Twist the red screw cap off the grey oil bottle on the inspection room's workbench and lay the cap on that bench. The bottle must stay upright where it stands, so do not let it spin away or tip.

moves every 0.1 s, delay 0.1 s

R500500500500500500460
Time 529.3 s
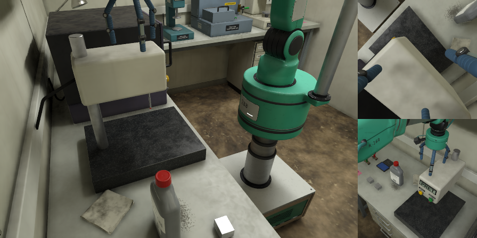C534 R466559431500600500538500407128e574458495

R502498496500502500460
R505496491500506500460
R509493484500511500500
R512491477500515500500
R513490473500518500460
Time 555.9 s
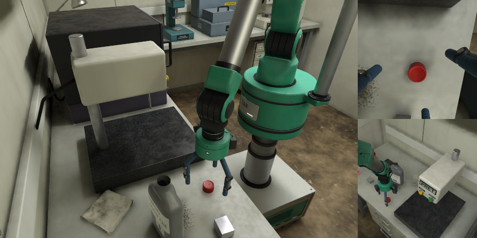C534 R522658386500600500539500592128e568485453

R503447502
R504445501
R503446501
R503450502
R503455502
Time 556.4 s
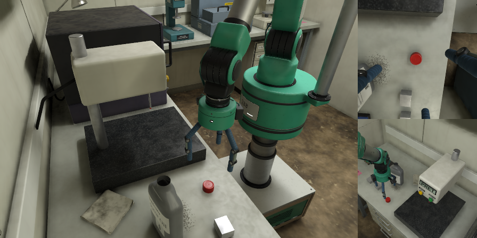C534 R524631387499600500539500592128e578472466

R503461501
R502469500
R500477500
R500486500
hold
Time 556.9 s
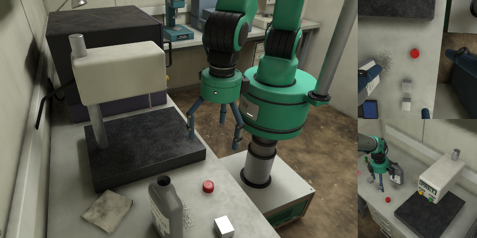C534 R525612387500600500539500592128e584465474

hold
hold
hold
hold
hold
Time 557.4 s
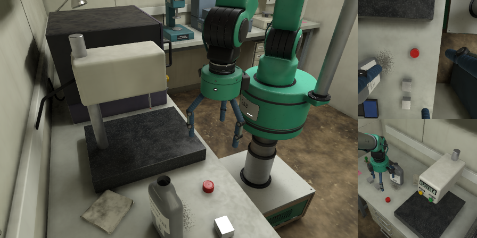C534 R525611387500600501539500592128e584465474

hold
hold
hold
hold
hold
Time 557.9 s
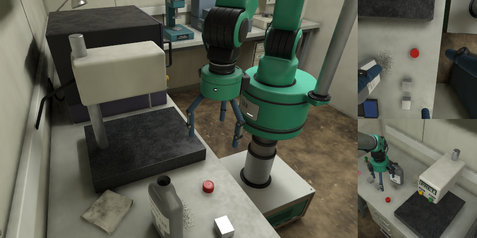C534 R525611387500600501539499592128e584465474

done
